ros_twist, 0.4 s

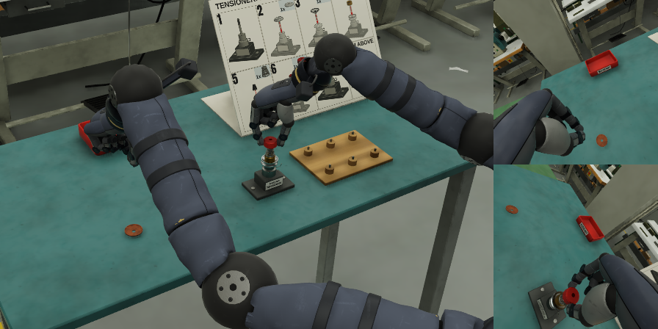R 701 -1 113, 0 0 -100, 91 42 0, 9, tips 9 29 125, 21 63 126, 7 44 71, -9 41 64, -21 41 57. L 736 290 183, 1 -18 -98, -100 0 -1, 0, tips 15 -40 124, 17 -51 125, 7 -44 68, -10 -41 61, -22 -40 55. Base. Camera -95 804 852, 60 -56 -58, -67 -74 3

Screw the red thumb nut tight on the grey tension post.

right_twist: {linear: {x: 0.000, y: 0.000, z: -0.001}, angular: {x: 0.00, y: 0.00, z: 0.00}}
right_gripper: {position: 0.015}
right_thumb: {thumb_x: -0.008, thumb_y: -0.030, thumb_z: 0.004}
right_index: {index_x: -0.001, index_y: 0.032, index_z: 0.005}
right_middle: {middle_x: 0.000, middle_y: 0.000, middle_z: 0.000}
right_ring: {ring_x: 0.000, ring_y: 0.000, ring_z: 0.000}
right_little: {little_x: 0.000, little_y: 0.000, little_z: 0.000}
left_twist: {linear: {x: 0.000, y: 0.000, z: 0.000}, angular: {x: 0.00, y: 0.00, z: 0.00}}
left_gripper: {position: 0.000}
left_thumb: {thumb_x: 0.000, thumb_y: 0.000, thumb_z: 0.000}
left_index: {index_x: 0.000, index_y: 0.000, index_z: 0.000}
left_middle: {middle_x: 0.000, middle_y: 0.000, middle_z: 0.000}
left_ring: {ring_x: 0.000, ring_y: 0.000, ring_z: 0.000}
left_little: {little_x: 0.000, little_y: 0.000, little_z: 0.000}
cmd_vel: {linear: {x: 0.000, y: 0.000}, angular: {z: 0.000}}
